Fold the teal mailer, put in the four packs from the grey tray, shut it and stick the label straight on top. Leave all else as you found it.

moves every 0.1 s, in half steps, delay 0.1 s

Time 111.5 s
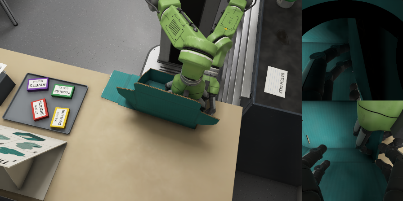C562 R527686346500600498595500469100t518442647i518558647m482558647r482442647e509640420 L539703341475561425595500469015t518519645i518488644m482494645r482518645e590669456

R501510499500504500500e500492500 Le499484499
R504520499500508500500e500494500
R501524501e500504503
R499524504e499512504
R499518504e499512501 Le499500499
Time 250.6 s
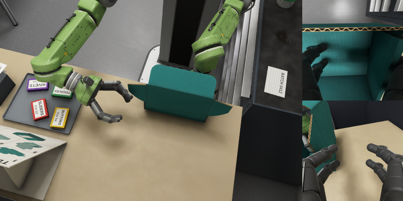C562 R478680339587534463458509410056t518464646i518536646m482536646r482465646e461641426 L542707362502600490596495472098t518557647i518443645m482439647r482558646e578652434

R506498520499500501500e509502520 Le499496501
R515496539496500501500
R519496549496500501500
R522498549
R524496546
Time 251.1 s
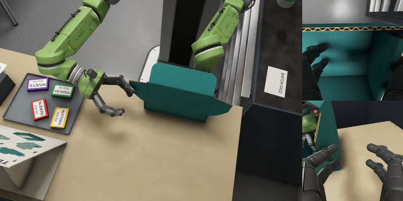C562 R480680346586534462458506410055t518465646i518536646m482536646r482465646e465644434 L542707362502600490596495472098t518557647i518443645m482439647r482558646e578651434

R527498544
R536498538
R543498528t500497500
R548498511t501495501
R549498495t501493501
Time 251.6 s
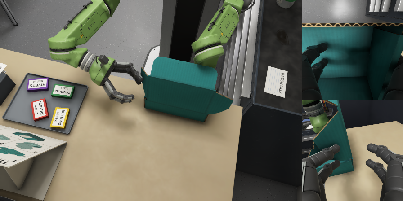C562 R488679356586535462457506410051t518469646i518536646m482536646r482465646e473650446 L542707362502599490596495472098t518557647i518443646m482439647r482558646e578651435

R546500481t501493501
R541500470t500494501
R535498467
R529500473t500499501
R517500486
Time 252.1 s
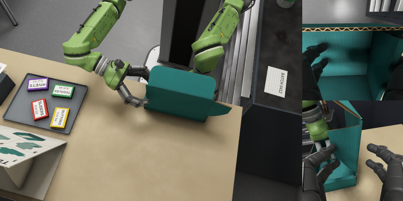C562 R499679351586534463458507409059t519461647i518536646m482536646r482465646e477650444 L542707362502600490596495472098t518557647i518443646m482439647r482558646e578651434

R507500496t500501500
Rt500502500
hold
R501500499t500500499i500497500m500497500r500502500
R506500497i500492500m500492500r500508500
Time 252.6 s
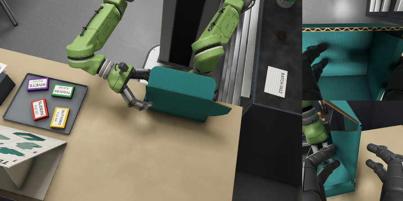C562 R501679349586534463458506409058t519462647i518536646m482536646r482465646e477650443 L542707362502600490596495472098t518557647i518443646m482439647r482558646e578651434

R511500497499500501500i500488500m500488500r500512500
R514500497i500488500m500488500r500512500
R514500497i500488500m500488500r500504500
R511500497i500488500m500489500r500497500
R510500498t500501500i500498500m500498500r500501500
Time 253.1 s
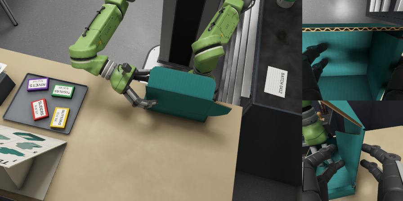C562 R504679348586535463458506409045t519461646i518522647m482522646r482476646e478651443 L542707362502600490596495472098t518557647i518443646m482439647r482558646e578651434

R510500498t500507500i500495498m500496498r500510498
R508500497
Rt500507499i500495498m500495498r500511498
Rt500506499i500495498m500494498r500510498
Ri500495499m500495499
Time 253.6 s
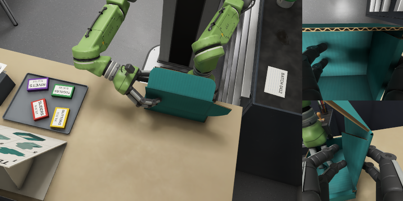C562 R506679348586534463458506409030t519468646i518514645m482515645r482480645e479651443 L542707362502600490596495472098t518557647i518443645m482439647r482558646e578651434

Rt500504500i500494499m500495499r500509498
Rt500505499i500493498m500494499r500510497
Rt500506499i500492497m500493498r500511497
Rt500506499i500491497m500491498r500512497
Rt500506499i500491497m500491497r500512496
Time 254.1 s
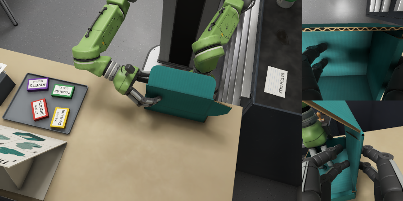C562 R506679348586534462458506409016t519476645i518508644m482509644r482487645e479651443 L542707362502600490596495472098t518557647i518443645m482439647r482558646e578651434

Ri500491497m500490496r500514495
Rt500504499i500490496m500489495r500515494
Rt500503499i500490495m500488495r500517493
Ri500492496m500491496r500513495
R499498504500502500500t500501500i500498499m500497499r500505499
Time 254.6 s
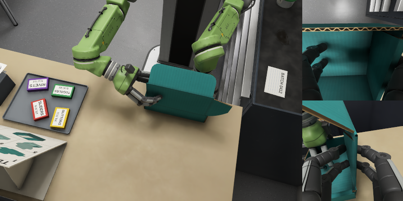C562 R506679348586535463458506409007t519482644i518505643m482507644r482487645e479651443 L542707362502600490596495472098t518557647i518443645m482439647r482558646e578651434

R494498509t500499500i500501500m500501500r500499500
R485500516t500498500i500502500m500501500r500499500
R473500521t500497500i500502500m500502500r500498500
R463498529t500497500i500502499m500501499r500498499
R452498537t500494500i500507500m500507499r500493499 Lt500501500i500502501
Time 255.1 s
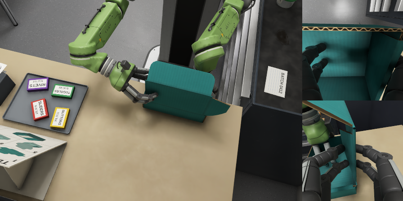C562 R501679351586535462457506410014t519478644i518508644m482511645r482484646e478651445 L542708362502600490596495472100t518557647i518441645m482439647r482557646e578651434

R438500535t500486501i500523501m500520500r500485500
R430500532499498501500t500479502i500531501m500527500r500482501
R439498530494490509500t500487502m500519501r500486501
R459498530490482518500t500497501i500510501m500508501 Li500502502
R480496526486478523500t500504500i500500501m500500501
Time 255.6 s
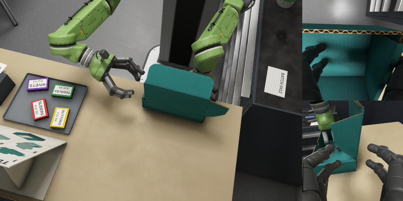C562 R485679361586537464461501408064t519458646i518539646m482537646r482466646e473650448 L542708362502600490596495472101t518558647i518441645m482439647r482557646e578651434

R497496523485478524500t500505500i500497501
R504498521487478524500 Lt500499500i500503502m500501501
R506498523487478524500 Lt500501500i500501501m500503500r500501500
R504496521486478526500i500499500
R504498521487478524500
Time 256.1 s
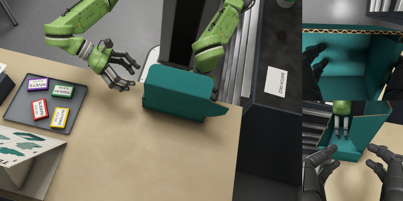C562 R484679367581552475482482403057t519463647i518537647m482536647r482464646e473648448 L542707362502600490596496472101t518558647i518441646m482440647r482557646e578651434

R504496521486476523500 Li500502502
R504496521486476523500
R504498521487478524500
R504498521487478524500
R504496521486478523500 Li500503502
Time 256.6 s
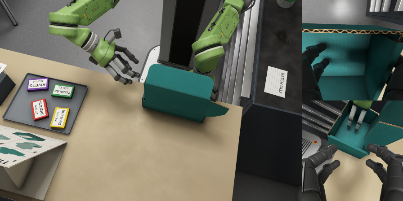C562 R485679373572567483508468406057t519464647i518536647m482536647r482464646e476647450 L542707362502600490596496472102t518558647i518441646m482442647r482558646e578651434

R503496523486478523500
R504498524486478526500
R506498523487478524500 L504512504
R503498523487478524500e517494520 L509500506497498503500e499508504
R504498524486478523500e517492522 L514482506496496510500i500504502e517500520
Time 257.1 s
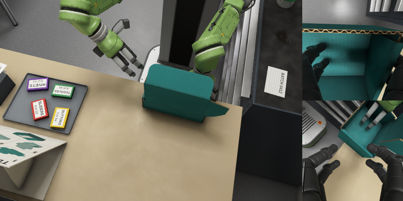C562 R485679380558580487535460415057t519464647i518536647m482536647r482464646e480647454 L542707362501600491596496472102t518558647i518441647m482442647r482558646e578651434

R506498525486478523500e519496524 L528456505489498509500i500504501e511496514
R506498525487478524500 L542436505486500506500i500500499
R506498528487478524500 L552434507486500503500i500498499
R504498524486480523500 L557432502
R503500514492486514500 L559432497497500500500i500498499e510492501
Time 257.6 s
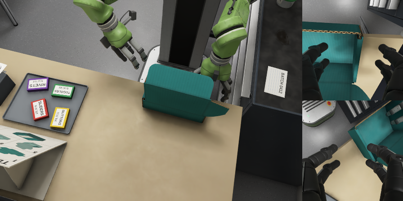C562 R486678386541590486560461430057t519464647i518536647m482536647r482464646e486648462 L552694363494598481596501474099t518558647i518443647m482442647r482558646e583651442

L557438494e506496491
L535462495
hold
hold
hold
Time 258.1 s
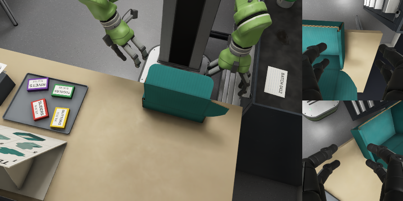C562 R486679387538591486565462434057t519464647i518536647m482536647r482464646e487649463 L561683361494598481596501473101t518558647i518442646m482442647r482558646e585649442

hold
hold
Rt500495500i500506500m500506500r500494500 L507498493509490508500t500494500i500506500m500505500r500494500
R503500500t500489500i500511500m500512500r500488500 L514494486517480514500t500489500i500512500m500511500r500488500e498488462
R520506494499492510500t500484500i500516500m500516500r500484500 L518490481520476517500t500489500i500512500m500512500r500487500e500484455
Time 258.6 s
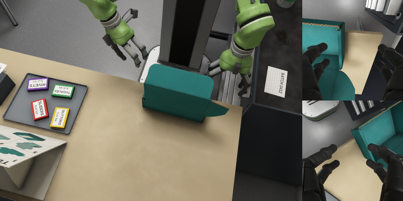C562 R486679387538591485565462434062t519461647i518539647m482539647r482462646e487649463 L562683361491598485598505479094t518555647i518445646m482444647r482555646e585648441

R538510487496482521500t500483500i500517500m500517500r500483500e516502496 L518492481520476520500t500493500i500512500m500512500r500488500e505486458
R545510483495478526500t500489500e520500494 L518492484520476520500t500496500i500512500m500512500r500488500e507484459
R546512481495480526500e520504489 L520492486521478518500t500496500i500505500m500510500r500495500e510482462
R546514481495480526500 L518492484521478518500t500494500i500505500m500505500r500495500
R545512483495478526500 L515492484519476518500t500492500i500503500m500503500
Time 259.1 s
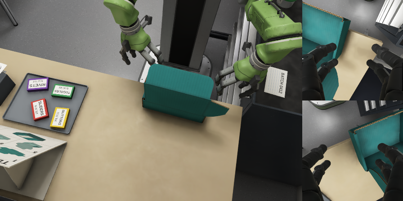C562 R496682382522597487581475447099t519442647i518557647m482557647r482443647e491650462 L567681356476597501597524503067t518544647i518461646m482462647r482539646e586644429

R545512483496478524500 L515492484519476518500t500499500i500507500m500507500r500493500
R545512483496480524500 L515492484520476517500t500490498i500520496m500520496r500480496
R544520481496480524500 L514494483520478517500t500498500i500502500m500502500r500498500
R542530480499480524500 L511496483520478517500t500498500i500495501m500494501r500506501
R531548480503486520500 L508496480520476517500
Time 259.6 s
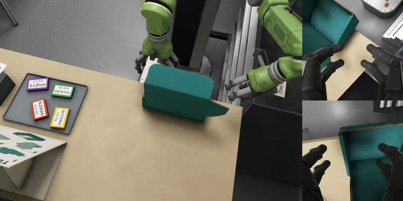C562 R507687377501599487594495465100t519442647i518558647m482558647r482443647e497654456 L570679351459590512588536530048t518535646i518472646m482472646r482528645e590636420

R515564481507492513500 L507496479521476515500
R505572483510496507500 L504496476521478515500m500498500
R500568486510500504500 L503498475523478514500e517486455
R500548492e503510486 L500500472524478513500e518496453
R497530497e500500497 L497500472524478513500e515502453
